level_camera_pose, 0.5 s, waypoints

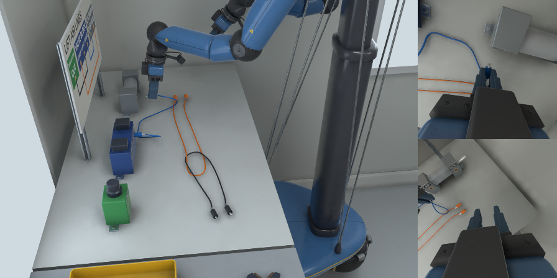R -14 624 1523, -57 79 23, 37 0 93, 30. L -217 740 1332, -17 98 -3, -15 1 99, 13. Base. Camera 810, -2 58 82, 100 3 0
R497656631443579523537500593030 L446685583483598497485501599013 B500500500

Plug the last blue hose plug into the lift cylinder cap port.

L440689587482598499490500600007
